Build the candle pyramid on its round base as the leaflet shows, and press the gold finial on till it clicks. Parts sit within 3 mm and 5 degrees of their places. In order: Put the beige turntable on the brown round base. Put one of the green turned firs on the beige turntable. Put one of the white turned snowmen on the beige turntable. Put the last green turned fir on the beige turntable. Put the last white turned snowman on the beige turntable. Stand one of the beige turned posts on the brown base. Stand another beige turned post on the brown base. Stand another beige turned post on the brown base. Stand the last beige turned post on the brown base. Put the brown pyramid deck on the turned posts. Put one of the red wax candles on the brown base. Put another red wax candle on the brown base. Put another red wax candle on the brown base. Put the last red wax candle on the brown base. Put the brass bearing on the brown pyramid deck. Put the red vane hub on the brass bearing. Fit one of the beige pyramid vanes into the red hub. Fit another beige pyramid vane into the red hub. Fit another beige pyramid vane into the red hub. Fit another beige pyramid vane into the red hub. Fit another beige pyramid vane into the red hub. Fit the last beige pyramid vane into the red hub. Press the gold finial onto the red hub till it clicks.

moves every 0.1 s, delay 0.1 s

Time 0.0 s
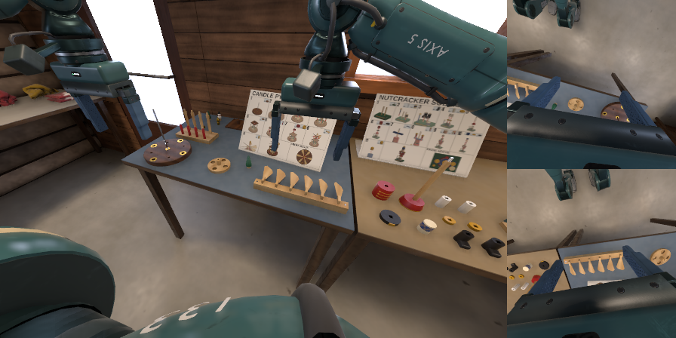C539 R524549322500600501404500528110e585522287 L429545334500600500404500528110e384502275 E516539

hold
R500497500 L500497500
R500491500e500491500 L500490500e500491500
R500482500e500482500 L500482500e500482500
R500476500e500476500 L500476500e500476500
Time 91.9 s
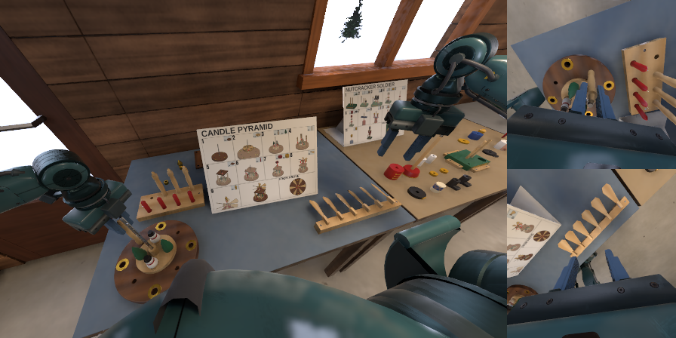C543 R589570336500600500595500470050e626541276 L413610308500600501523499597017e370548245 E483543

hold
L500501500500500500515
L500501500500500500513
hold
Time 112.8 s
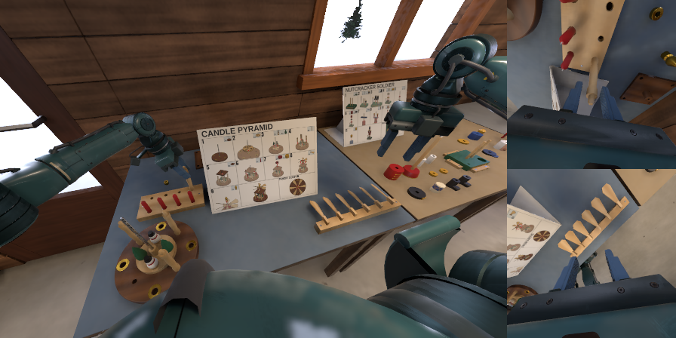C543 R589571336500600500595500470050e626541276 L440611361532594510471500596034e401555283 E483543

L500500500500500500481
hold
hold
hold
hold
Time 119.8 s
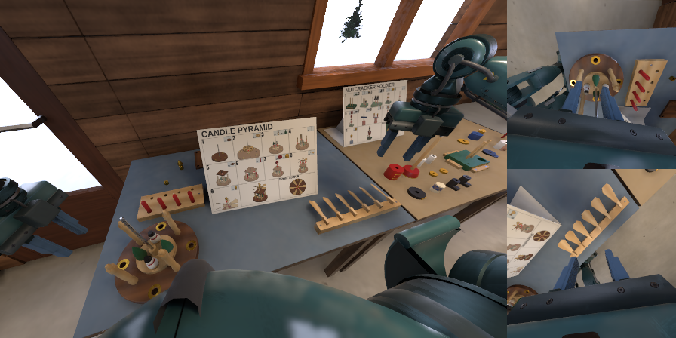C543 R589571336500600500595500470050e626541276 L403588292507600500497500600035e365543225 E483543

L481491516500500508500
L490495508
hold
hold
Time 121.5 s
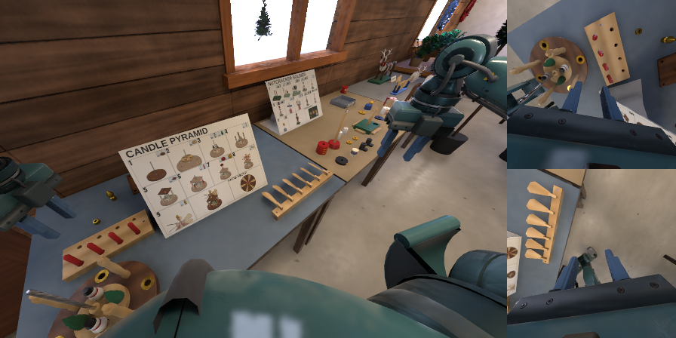C543 R589571336500600500595500470050e626541276 L398586296500600500497500600035e365541228 E483543

B503504435
B502503443
L500500500 B502503453
B502502466
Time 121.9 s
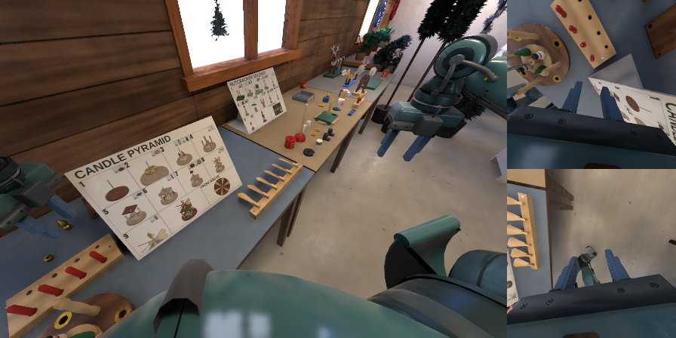C543 R589571336500600500595500470050e626541276 L398586296500600500497500600035e365541228 E483543

B501502478
hold
hold
hold
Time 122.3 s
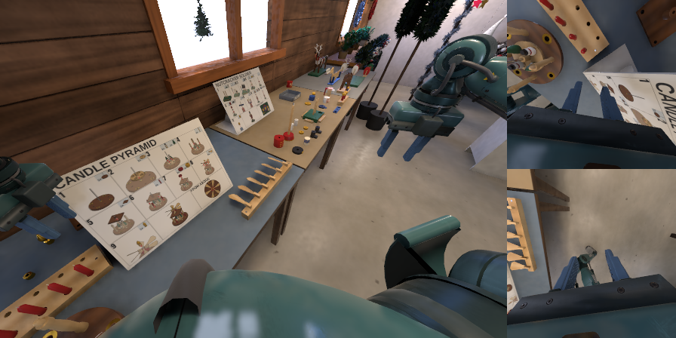C543 R589571336500600500595500470050e626541276 L398586296500600500497500600035e365541229 E483543

hold
hold
hold
E508500
E530500
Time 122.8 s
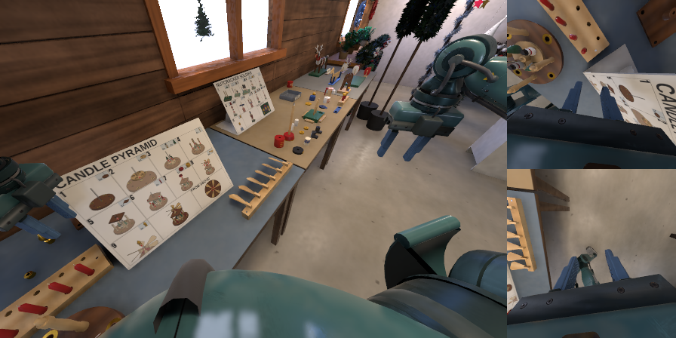C543 R590571336500600500595500470050e626541275 L398586297500600500497500600035e365541229 E483543

E562500
E596500
E624500
E641500
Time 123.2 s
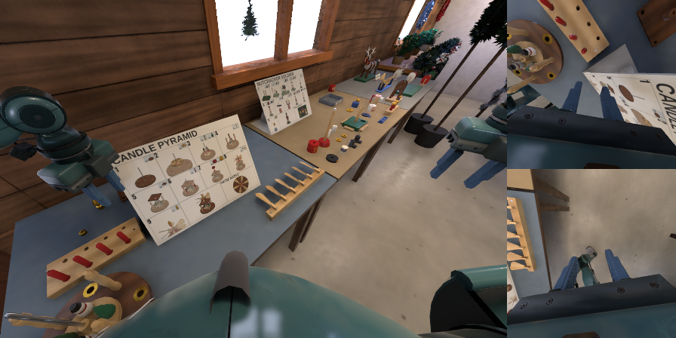C543 R619571300500600500580500440050e634541231 L426586326500600500531500595035e373541273 E502543

E648500
E641500
E623500
E594500
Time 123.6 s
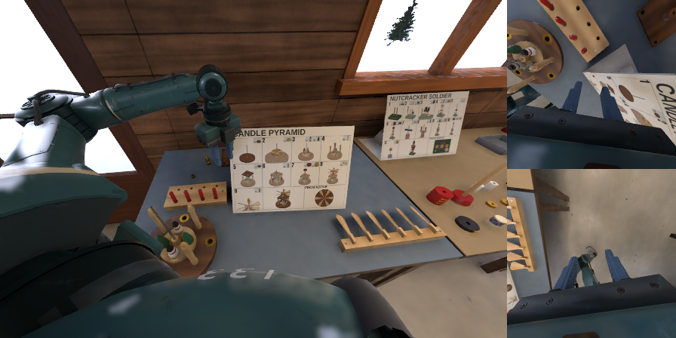C543 R638571219500600500532500405050e610541154 L493586351500600500579500561035e419541337 E537543

E558500
hold
hold
hold
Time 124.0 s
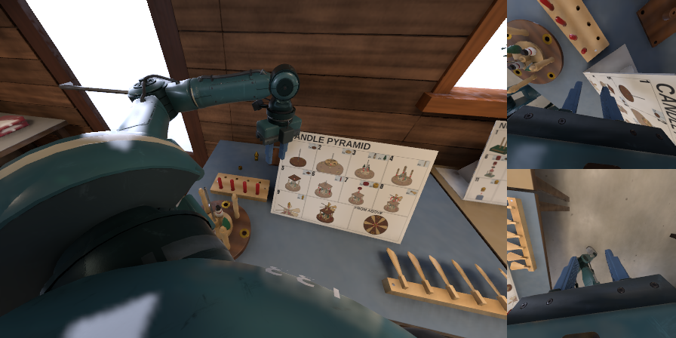C543 R633571192500600500512500401050e593541133 L517586350500600500590500544035e442541351 E548543

hold
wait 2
L495503508499498500509
L489507516499494499500
L482511526498489498500
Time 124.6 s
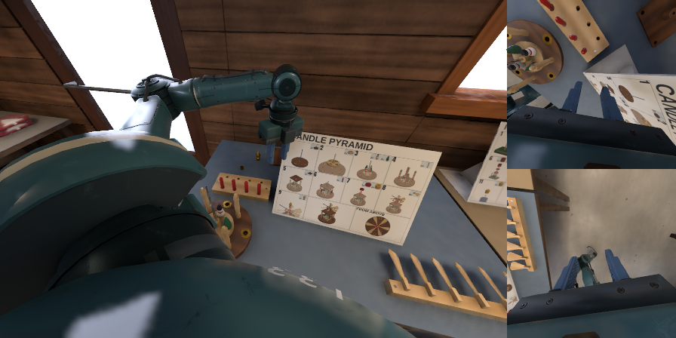C543 R633571191500600500512500401050e592541133 L516586352500600499589500546043e440542350 E549543

L478514533497484497500
L476515537495479497500
L477515537495475496500
L480515536496473495500
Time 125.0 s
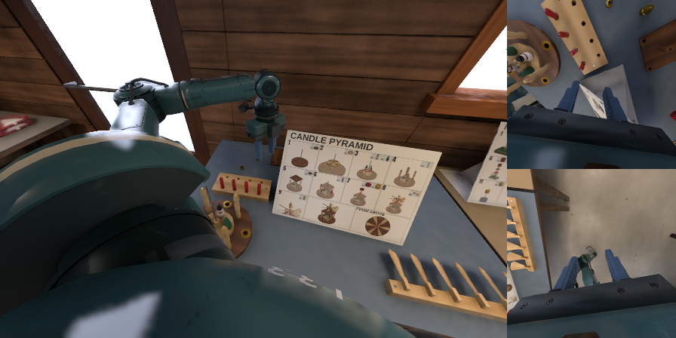C543 R633571191500600500512500401050e592541133 L507592365505600494574500567044e431543346 E549543

L483516536496472494500
L490517537496472494500
L498517538497472494500
L509517537498471493500
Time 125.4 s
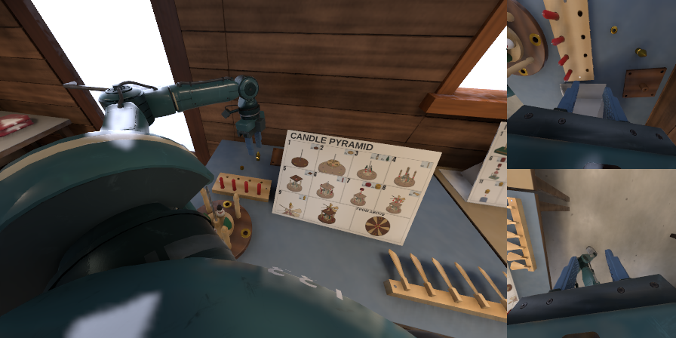C543 R633571191500600500512500401050e593541133 L501600381516598492541500591044e429544345 E549543

L518517535499471493500
L526517531500471493500
L532516528500471493500e522505509
L536515526501472492500
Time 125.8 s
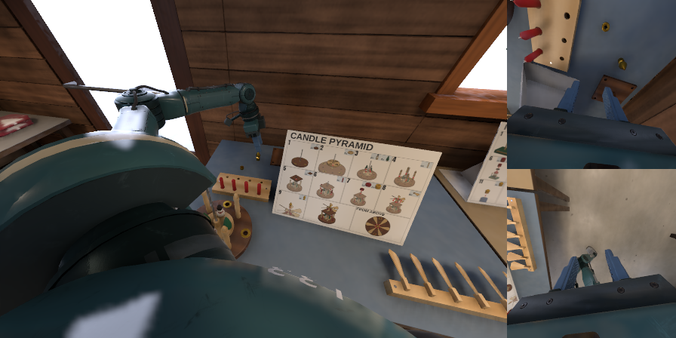C543 R633571191500600500512500401050e592541133 L509607395528596500500500600044e436547348 E549543

L539515525502473493500
L540517525502475494500
L540520525503477494500
L536523522503481495500
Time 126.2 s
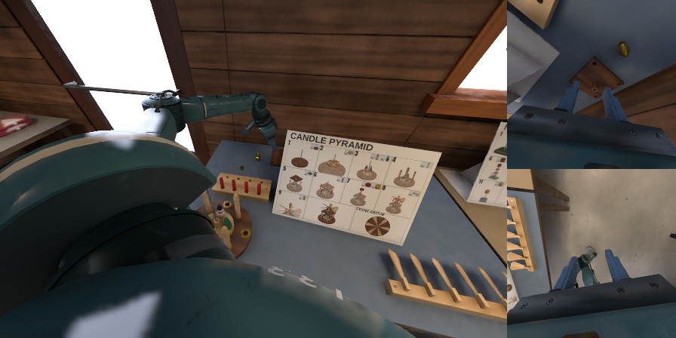C543 R633571191500600500512500401050e592541133 L525614406535593514462501593044e449552352 E549543

L530525518502485497500
L521523513502491498500
L513518507
L506510503
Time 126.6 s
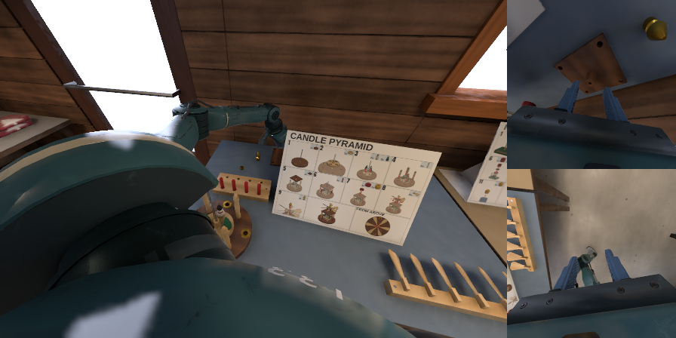C543 R633571191500600500512500401050e592541133 L535624413535591523446500584044e461557352 E549543

hold
hold
L501500499500500500500
hold
L503504500
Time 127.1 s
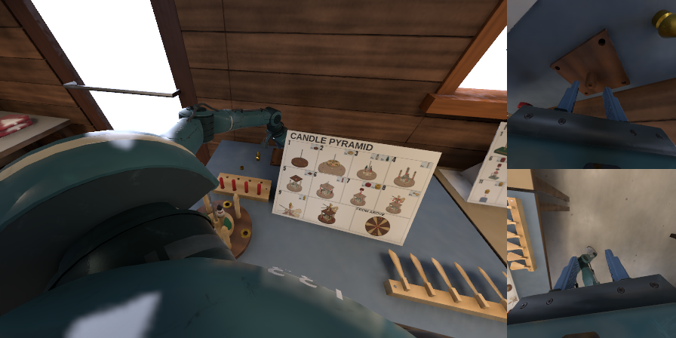C543 R633571191500600500512500401050e592541133 L537626413536591523446500584044e462558352 E549543

L505509501500499500500
L506513503
L506515504
L506515504
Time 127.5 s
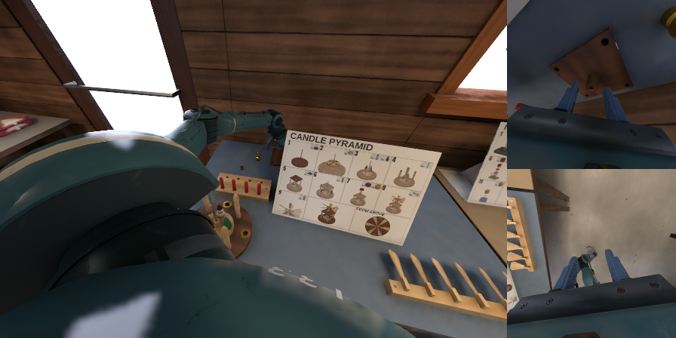C543 R633571191500600500512500401050e592541133 L538630414535591523445500583044e466560352 E549543

L506513503
L504508502
hold
hold
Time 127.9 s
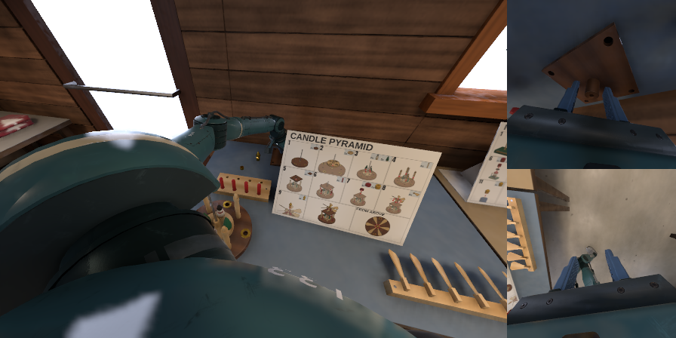C543 R633571191500600500512500401050e592541133 L540635415535591523445500583044e470562351 E549543

L500500500501500500477
hold
hold
hold
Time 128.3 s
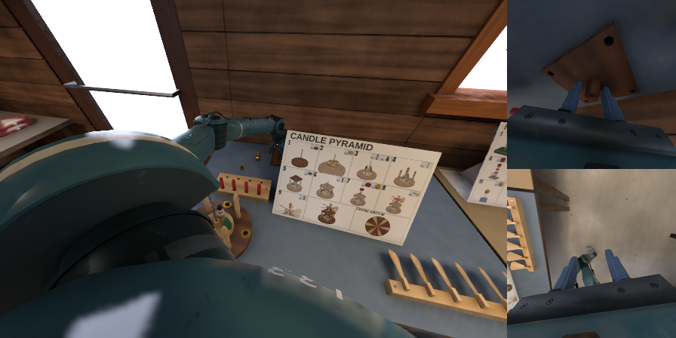C543 R633571191500600500512500401050e592541133 L540635415535590524445500583027e470562351 E549543

hold
hold
L500500500499500500496
hold
L500500500500500500500
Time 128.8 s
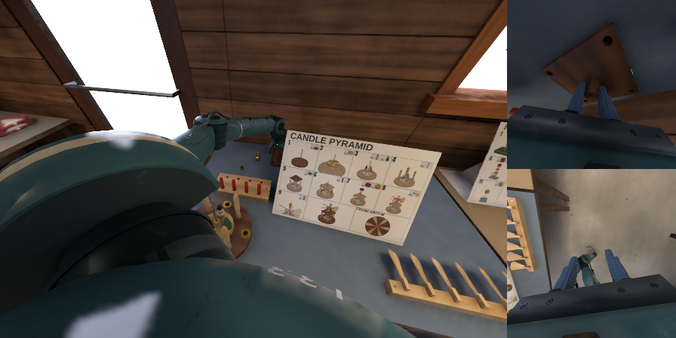C543 R633571191500600500512500401050e592541133 L540635415535591523445500584024e470562351 E549543

hold
hold
hold
hold
L500494500500500500490e498493502
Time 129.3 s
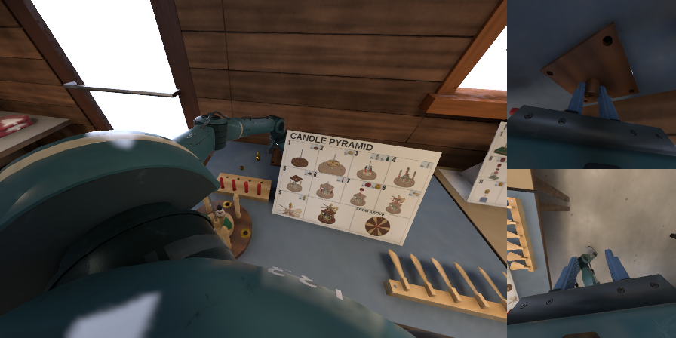C543 R633571191500600500512500401050e592541133 L540635415535590524445500584024e470562351 E549543

L500488500
L499478500
L500472499
L500468500
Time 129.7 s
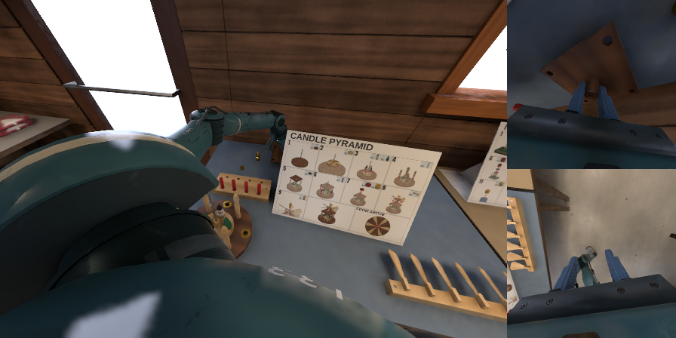C543 R633571191500600500512500401050e592541133 L540627415535590524445500583024e467558352 E549543

L501469500
L500475500
L500483500
L499491500
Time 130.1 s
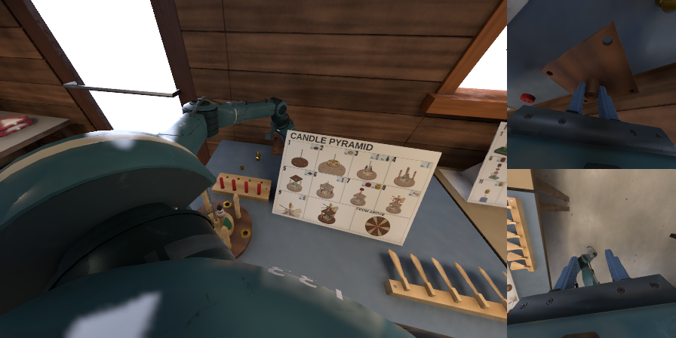C543 R633571191500600500512500401050e592541133 L540616415535590524445500583024e465553353 E549543

hold
hold
hold
B500500502
B500500507
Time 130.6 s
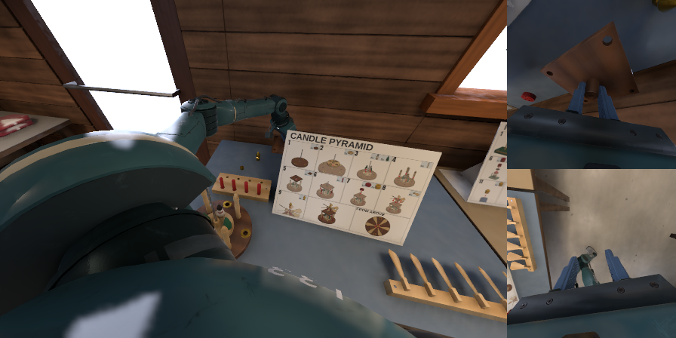C543 R633571191500600500512500401050e592541133 L540615415535590524445500583024e464553353 E549543

B500500515
L500500500 B500499524
B500499532
B500499540
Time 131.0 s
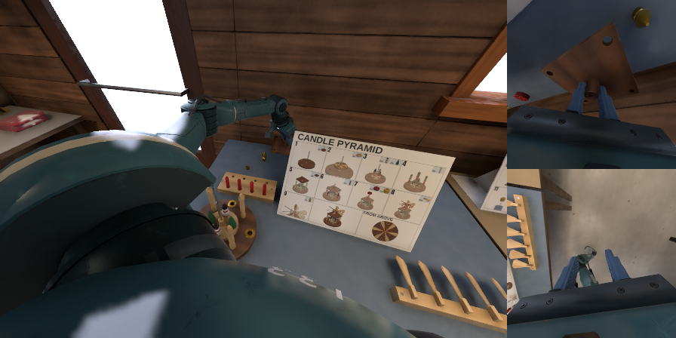C543 R633571191500600500512500401050e592541133 L540615415535590524445500583024e464553353 E549543

B500499546
B500498553
B500498560
B500498565
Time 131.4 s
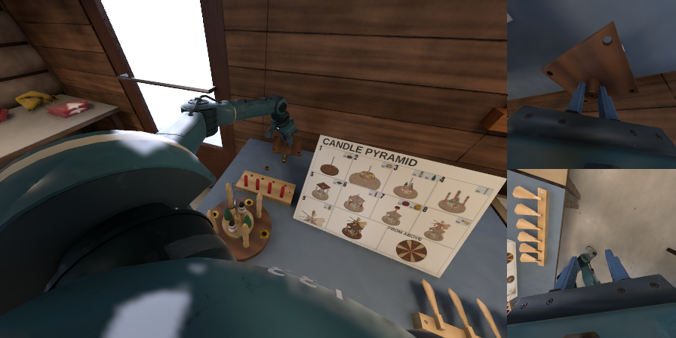C543 R633571191500600500512500401050e592541133 L540615415535590524445500583024e464553353 E549543

B500498570
B500498575
B500498578
B500498581
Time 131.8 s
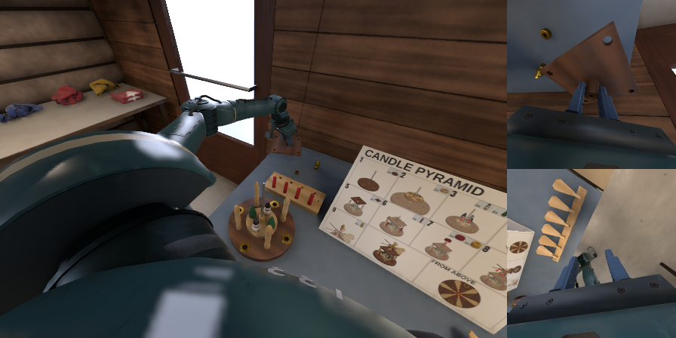C543 R633571191500600500512500401050e592541133 L540615415535590524445500583024e464553353 E549543

B500497584
B500497585
B500498585
B500498584
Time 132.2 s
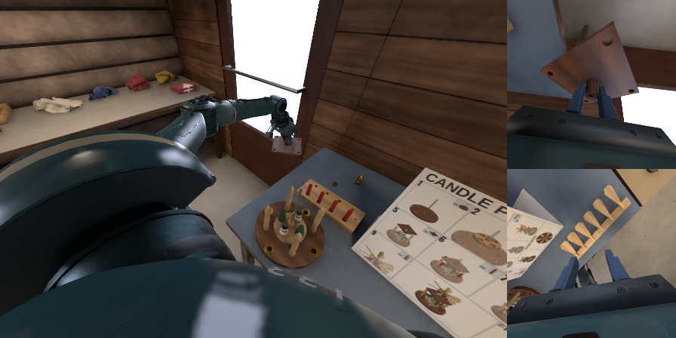C543 R633571191500600500512500401050e592541133 L540615415535590524445500583024e464553353 E549543

B500498583
B500497582
B500498579
B500498576
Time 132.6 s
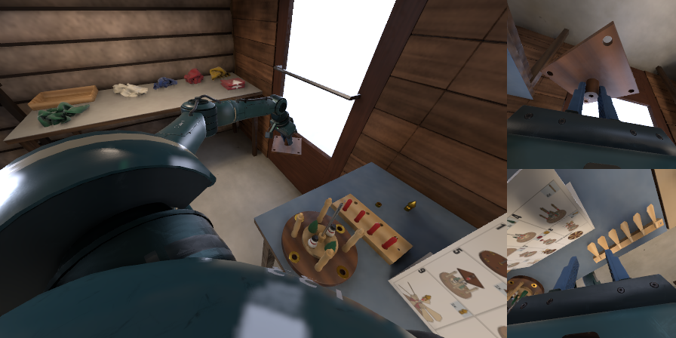C543 R633571191500600500512500401050e592541133 L540615415535590524445500583024e464553353 E549543

B500498571
B500498566
B500498560
B500498554
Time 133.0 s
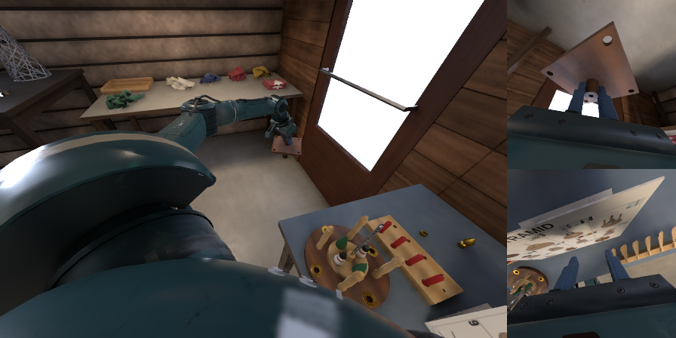C543 R633571191500600500512500401050e592541133 L540615415536590524445500584024e464553353 E549543

B500499548
B500499540
B500499532
B500499525
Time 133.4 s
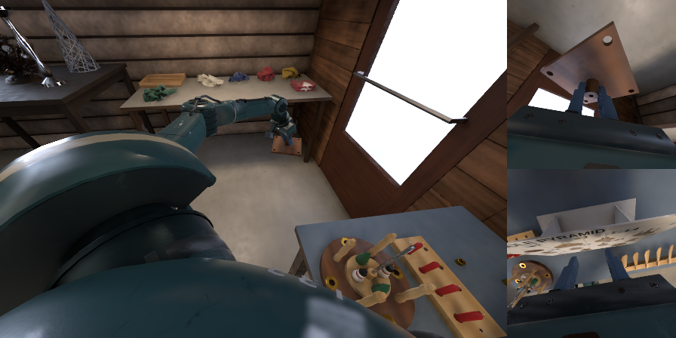C543 R633571191500600500512500401050e593541133 L540615415536590524445500584024e464553353 E549543

B500500517
B500500509
hold
hold
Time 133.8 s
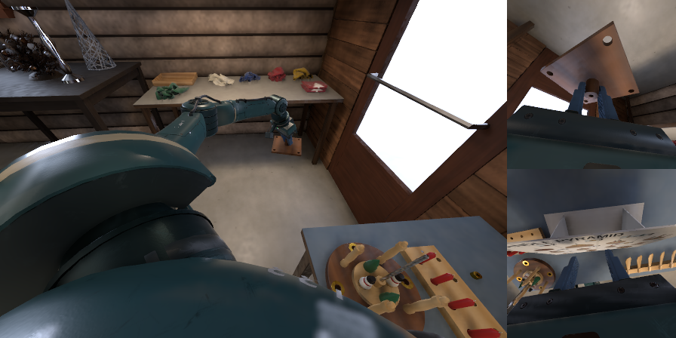C543 R633571191500600500512500401050e593541133 L540615415535590524445500583024e464553353 E549543

hold
hold
hold
E491500
E467500
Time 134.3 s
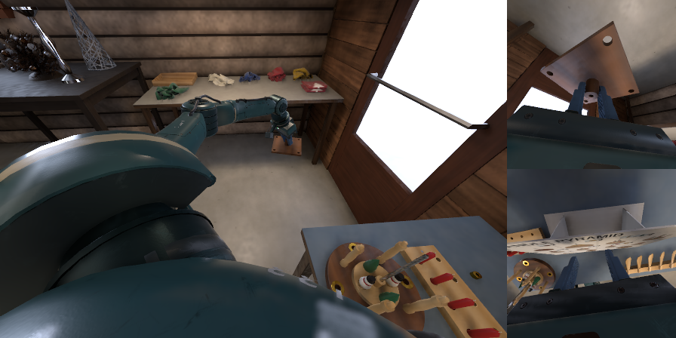C543 R633571191500600500512500401050e592541133 L540615415535590524445500583024e464553353 E549543

E433500
E400500
E378500
E370500
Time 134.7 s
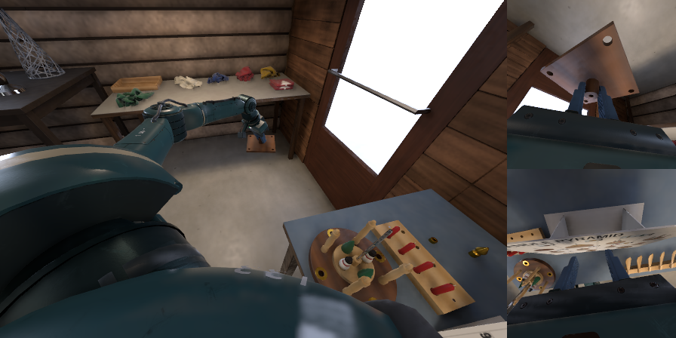C543 R638571231500600500540500408050e616541163 L486615419527590533424500564024e431553338 E532543

E379500
E402500
E438500
hold
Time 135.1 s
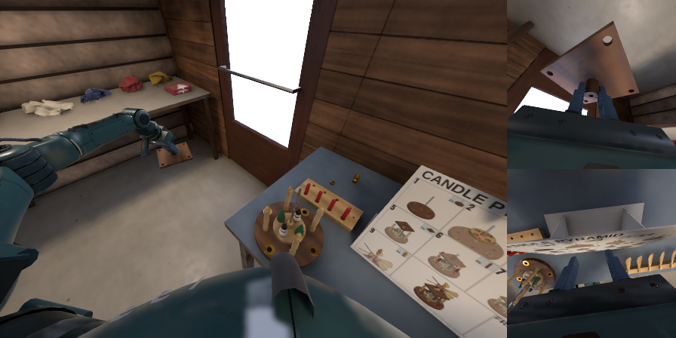C543 R621571297500600500578500438050e634541227 L398615391508590542402500521024e388553293 E504543

hold
hold
hold
hold
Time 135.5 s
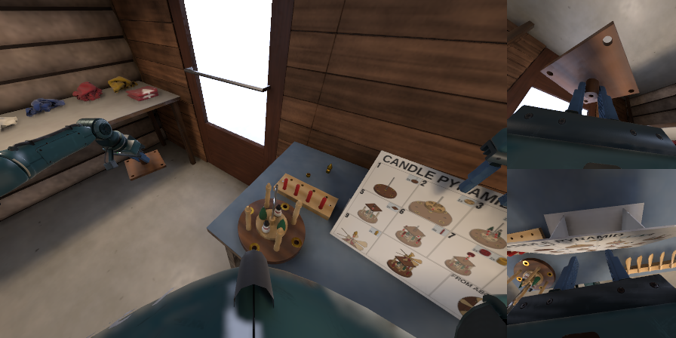C543 R616571305500600500582500443050e634541236 L387615384506590542401500514024e384553286 E500543

hold
L509496496500502500500
L520492491500506500500
L533486485500511500500
L541483481500515500500
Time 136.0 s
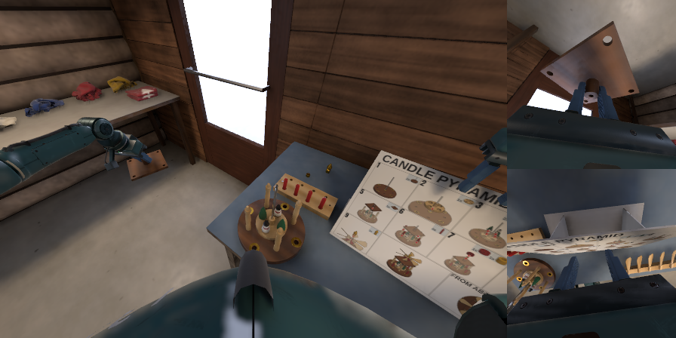C543 R616571305500600500582500443050e634541236 L395612380509590542402499522024e381552283 E500543

L546481479500520500500
L547482479499523500500
L546482479499525499500e497493497
L545482479499527499500
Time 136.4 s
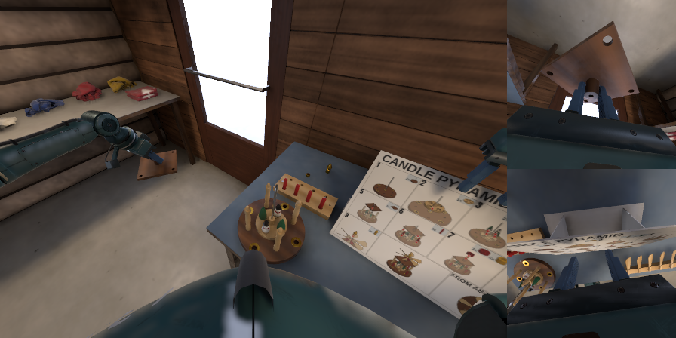C543 R616571305500600500582500443050e634541236 L414605371521591537414499551024e378550279 E500543

L544482479500529500500
L543483479500530500500
L542483480500530500500
L541483480500530500500
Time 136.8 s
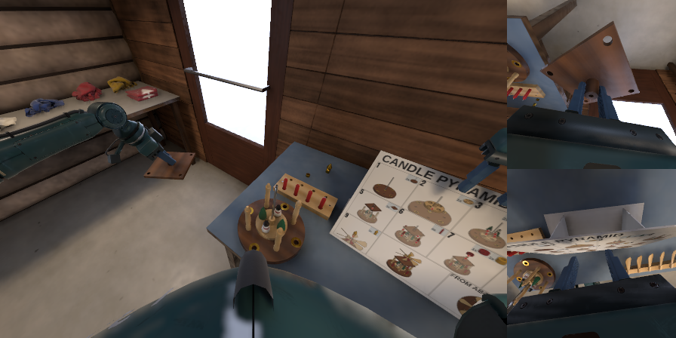C543 R616571305500600500582500443050e634541236 L432597363534591524443499582024e379549281 E500543

L540484480500530500500
L538484480500531499500e512495516
L538484480499532500500e514494517
L537484480500531500500e516496518
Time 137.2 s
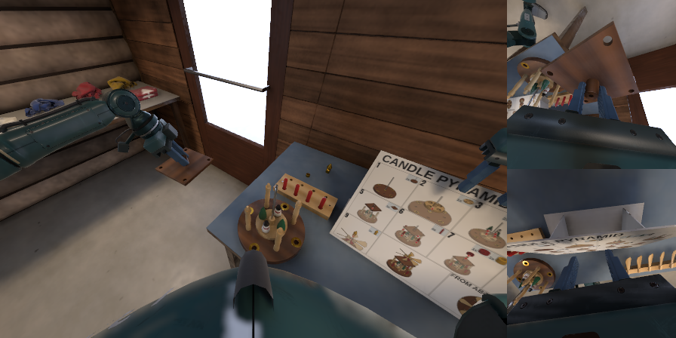C543 R616571305500600500582500443050e634541236 L449590354542591506485500599024e384547287 E500543

L537484480500531500500e519496520
L536485480500531500500e521495520
L536485480500531500500e524496521
L536484480500530500500e526494521
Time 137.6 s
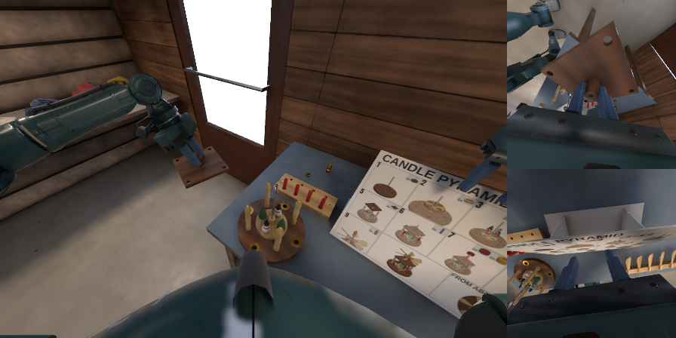C543 R616571305500600500582500443050e634541236 L464584345540591488530500595024e393545296 E500543

L536484480500530500500e528492521
L536484481500530500500
L536483480500530500500
L537482480500529500500
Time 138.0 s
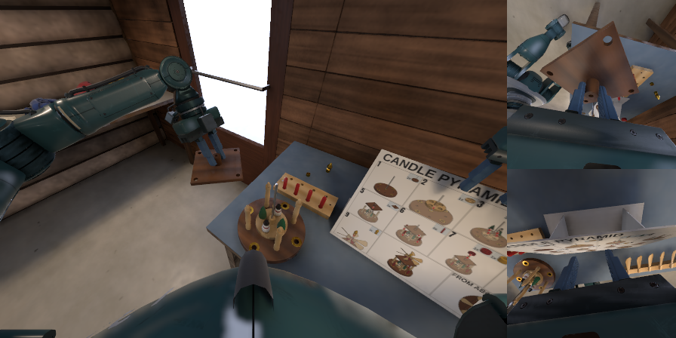C543 R616570305500600500582500443050e634541237 L480576337530591471569500572023e406541304 E500543

L537483480500527500500
L539483480500526500500
L541482480500525500500e545484513
L543483479500524500500e545478509
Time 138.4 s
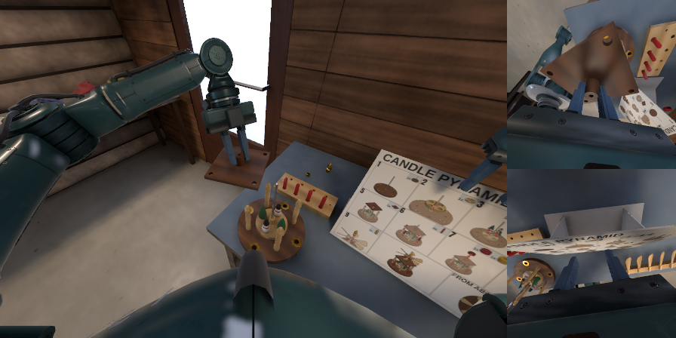C543 R616571305500600500582500443050e634541236 L496570328517591462591500541023e424537311 E500543

L543487479500520499500e544479506
L539494481500516499500e540489503
L529504486500511500500
L518514492500507500500
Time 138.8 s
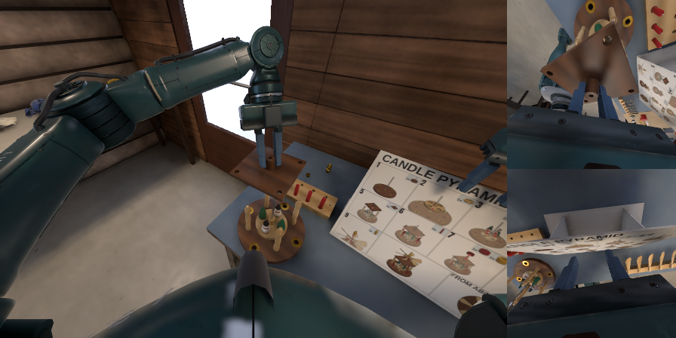C543 R616571305500600500582500443050e634541236 L512567320507591459599500516024e440532313 E500543

L507518497
L502515499
L500508500500500500500
hold
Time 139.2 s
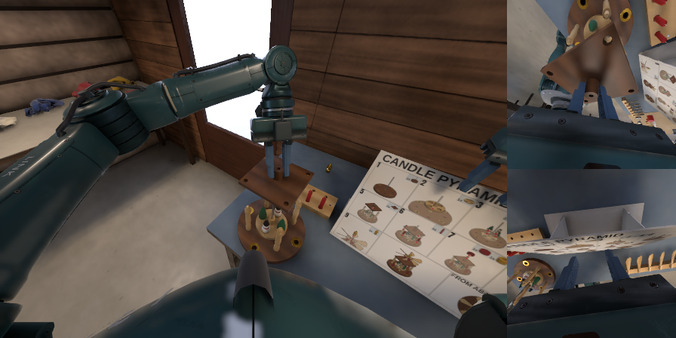C543 R616571305500600500582500443050e634541236 L514573319506591458599500514024e442535313 E500543

L500500500
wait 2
L500503500
L500506500
L501507501
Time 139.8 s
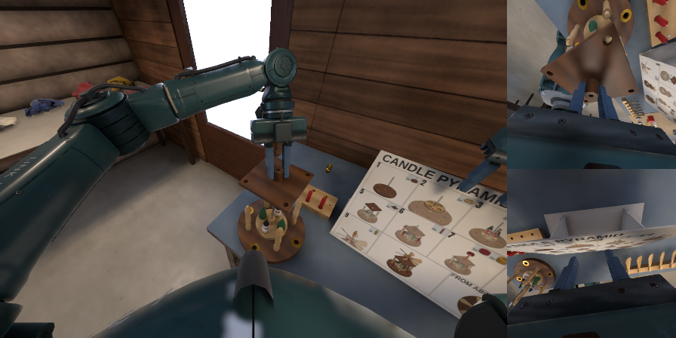C543 R616571305500600500582500443050e634541236 L514574319506591458599500514024e442536313 E500543

L501506501
L501505500
L500504500
L500504500
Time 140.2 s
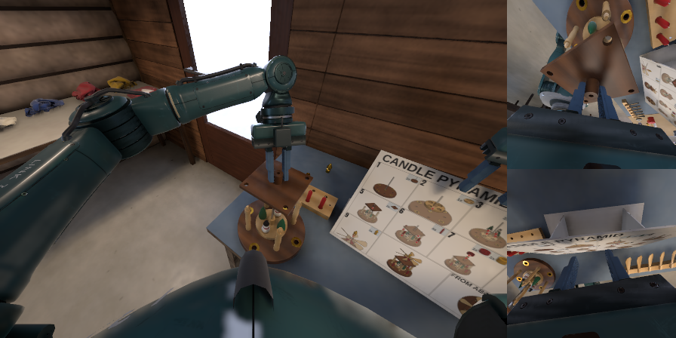C543 R616571305500600500582500443050e634541236 L514577319506591458599500514024e442537313 E500543

L500505500
L500510500
L500515500
L500521500e498508500
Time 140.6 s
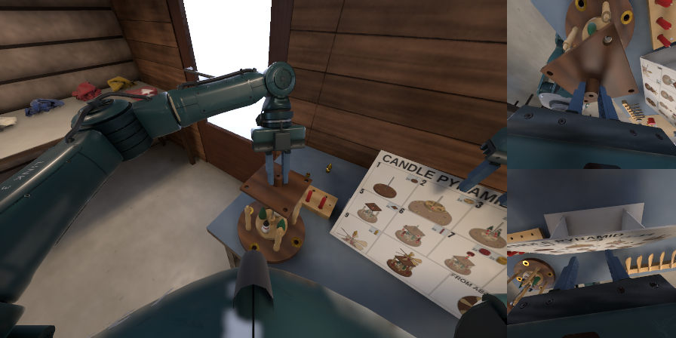C543 R616571305500600500582500443050e634541236 L514580319506591459599500514024e442540313 E500543

L500524500e499510500
L500523500e500511500
L500519500e500508500
L500515500
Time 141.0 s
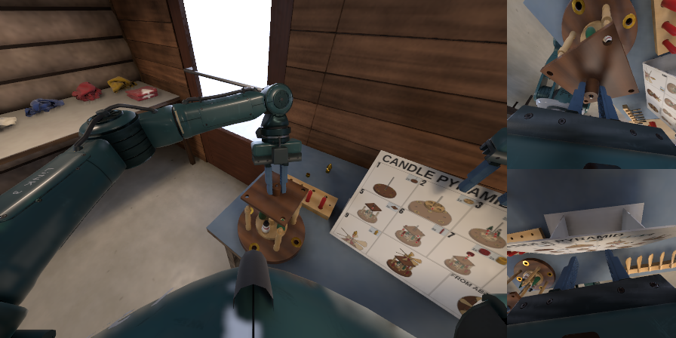C543 R616571305500600500582500443050e634541236 L515590319506591458599500514024e442544313 E500543

L500513500
L500511500
L500508500
L500504500
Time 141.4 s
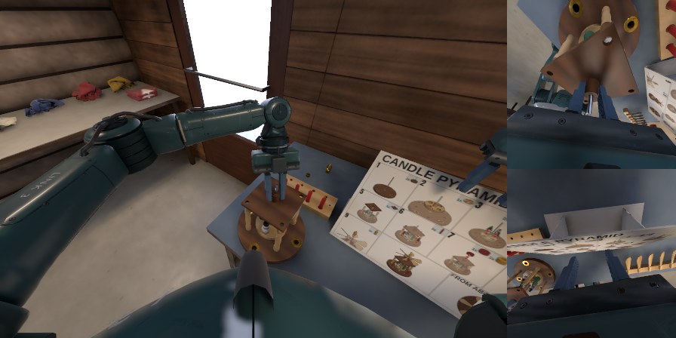C543 R616571305500600500582500443050e634541236 L515595319506591458599500514024e441547313 E500543

hold
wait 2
L500500500
L500501500
L500502501
